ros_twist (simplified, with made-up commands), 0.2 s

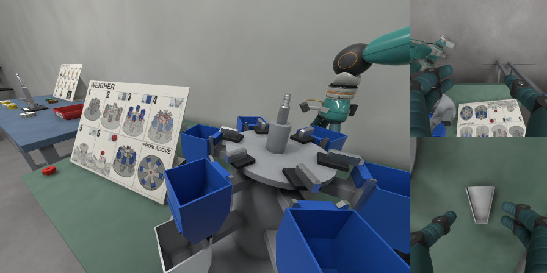R 462 -485 89, -1 1 -100, 82 -58 -1, 65, tips 0 -42 145, 12 41 147, -12 41 146. L 307 414 389, 0 0 -100, 80 60 0, 75, tips 0 47 145, 12 -45 147, -12 -45 147. Base. Head -18 26. Camera 195 -28 314, 86 -28 -44, -31 -95 0

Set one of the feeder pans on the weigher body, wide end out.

right_twist: {linear: {x: -0.002, y: -0.035, z: -0.057}, angular: {x: 0.00, y: 0.00, z: 0.00}}
right_gripper: {position: 0.066}
right_thumb: {thumb_x: 0.000, thumb_y: 0.000, thumb_z: 0.000}
right_index: {index_x: 0.000, index_y: 0.000, index_z: 0.000}
right_middle: {middle_x: 0.000, middle_y: 0.000, middle_z: 0.000}
left_twist: {linear: {x: 0.000, y: 0.000, z: 0.000}, angular: {x: 0.00, y: 0.00, z: 0.00}}
left_gripper: {position: 0.076}
left_thumb: {thumb_x: 0.000, thumb_y: 0.000, thumb_z: 0.000}
left_index: {index_x: 0.000, index_y: 0.000, index_z: 0.000}
left_middle: {middle_x: 0.000, middle_y: 0.000, middle_z: 0.000}
cmd_vel: {linear: {x: 0.000, y: 0.000}, angular: {z: 0.00}}
head: {pan: 0.00, tilt: 0.00}
